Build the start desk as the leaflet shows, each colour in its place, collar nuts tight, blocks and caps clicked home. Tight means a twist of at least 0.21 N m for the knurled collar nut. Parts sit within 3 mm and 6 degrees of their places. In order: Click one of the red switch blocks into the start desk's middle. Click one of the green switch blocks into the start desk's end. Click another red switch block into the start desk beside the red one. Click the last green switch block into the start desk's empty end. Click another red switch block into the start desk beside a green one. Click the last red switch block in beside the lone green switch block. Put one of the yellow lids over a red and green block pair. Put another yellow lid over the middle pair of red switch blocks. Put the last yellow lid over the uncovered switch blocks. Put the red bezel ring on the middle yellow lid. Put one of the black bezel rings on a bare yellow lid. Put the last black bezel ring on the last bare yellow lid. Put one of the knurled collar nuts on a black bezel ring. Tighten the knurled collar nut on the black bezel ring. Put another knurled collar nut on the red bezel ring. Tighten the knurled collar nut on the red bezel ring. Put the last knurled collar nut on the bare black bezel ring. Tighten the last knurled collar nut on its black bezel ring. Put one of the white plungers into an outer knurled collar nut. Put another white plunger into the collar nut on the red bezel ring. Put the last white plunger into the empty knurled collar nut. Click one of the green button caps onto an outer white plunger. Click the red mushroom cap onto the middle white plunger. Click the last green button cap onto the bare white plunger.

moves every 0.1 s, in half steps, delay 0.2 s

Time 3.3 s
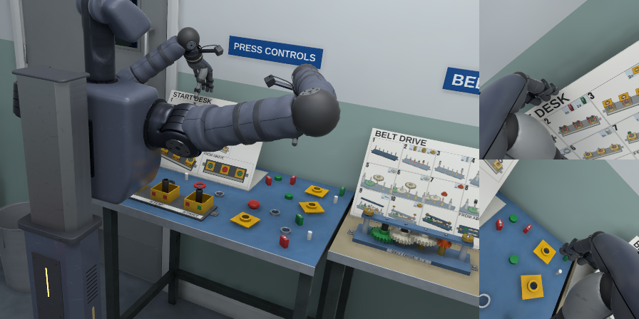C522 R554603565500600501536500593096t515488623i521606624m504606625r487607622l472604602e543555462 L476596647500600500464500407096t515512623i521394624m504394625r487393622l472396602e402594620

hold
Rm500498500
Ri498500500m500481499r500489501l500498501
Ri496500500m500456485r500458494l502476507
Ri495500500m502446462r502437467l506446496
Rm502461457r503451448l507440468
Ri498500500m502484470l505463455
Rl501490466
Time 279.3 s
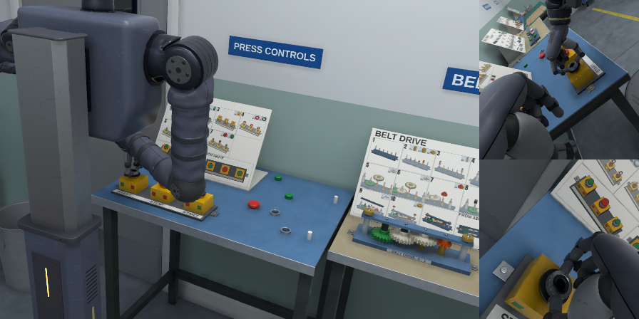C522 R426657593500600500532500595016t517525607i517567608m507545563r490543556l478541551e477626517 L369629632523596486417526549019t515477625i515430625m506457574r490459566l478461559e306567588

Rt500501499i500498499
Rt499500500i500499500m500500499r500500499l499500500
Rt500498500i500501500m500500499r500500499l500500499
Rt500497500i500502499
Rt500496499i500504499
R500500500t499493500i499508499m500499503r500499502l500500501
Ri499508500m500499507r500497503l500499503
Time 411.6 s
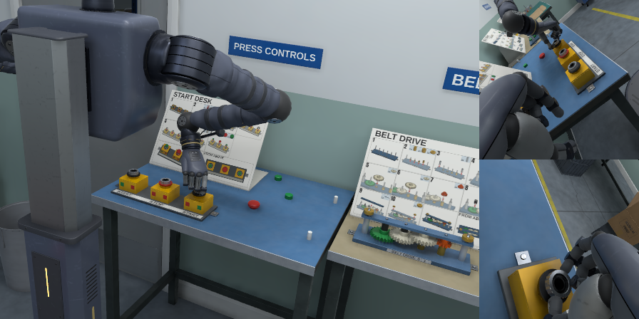C522 R482656567500600500533500405017t517524607i517569608m507543574r490540566l479539560e532579554 L369629632523596486417526549019t515477625i515430625m506457574r490459566l478461559e306567588

Rt500506498i501491497m500500497r500500497
Rt501507498i502491497m500500497l501500497
R500500500t501508497i502491496m500500497r500500497
Rm500500497r500500497l501501498
Rm500500497l501501498
Rm500500497r500500497l500500498
R500500500500506500500m500500497r500501497l500500498
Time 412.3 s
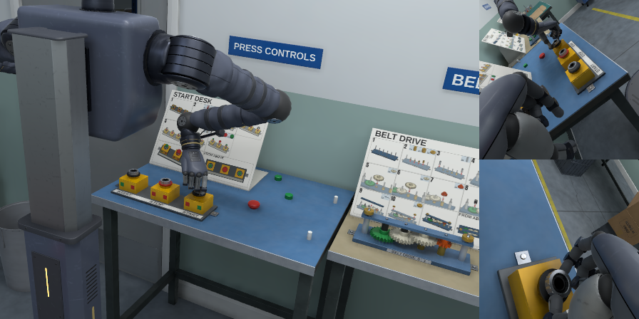C522 R482656567500600500533500405015t517525606i518567608m507543569r490540562l479540556e532579554 L369629632523596486417526549019t515477625i515430625m506457574r490459566l478461559e306567588

R500500500500514500500
R500500500500526500500i501491497m500500497r500501498l500501498
R500500500500540500500
R500500500500546500500
R500500500500548500500m500501499r500501499l500501499
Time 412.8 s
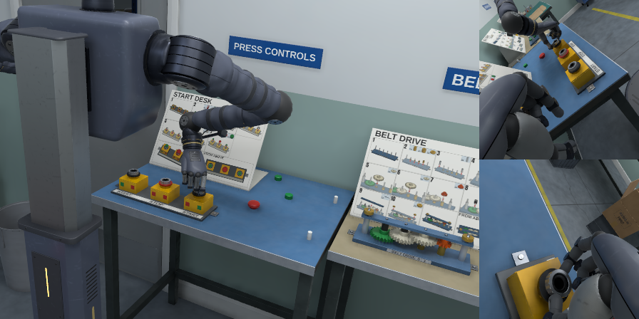C522 R481656567500600500522500402015t517525606i518567608m507543565r490541558l479540553e533579552 L369629632523596486417526549019t515477625i515430625m506457574r490459566l478461559e306567588

R500500500500548500500e519498476
R500500500500548500500
R500500500500546500500m500501500r500501499l500500499
R500500500499546502500
R500500500499548502500
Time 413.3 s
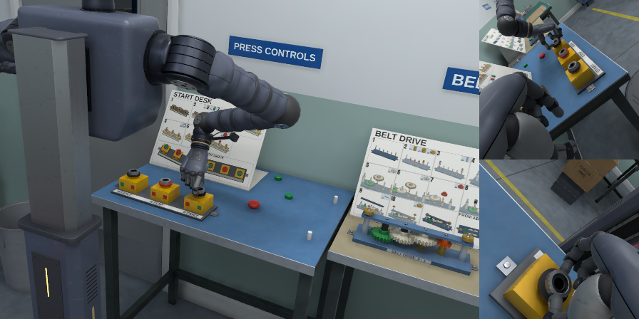C522 R482656567500600500477500403015t517525606i518567608m507544563r490542557l478542552e538580546 L369629632523596486417526549019t515477625i515430625m506457574r490459566l478461559e306567588

R500500500500548500500
R498500499500548500500
R498500499502548501500
R498500499502546501500
R498500499500546500500e519492465
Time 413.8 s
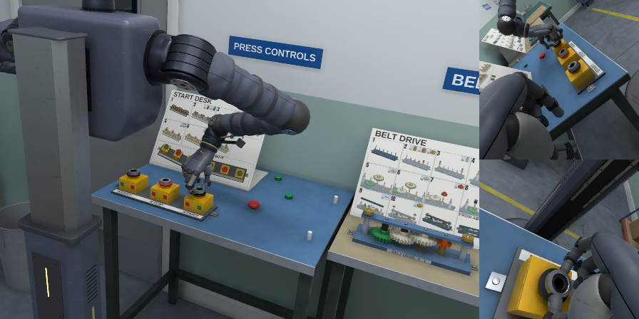C522 R482656568500600499436499423016t517525606i518567608m507545563r490543556l478542551e543580536 L369629632523596486417526549019t515477625i515430625m506457574r490459566l478461559e306567588

R498500499500548500500
R498500499500548500500
R498500499502546501500
R498500499502546501500
R498500499500548500500
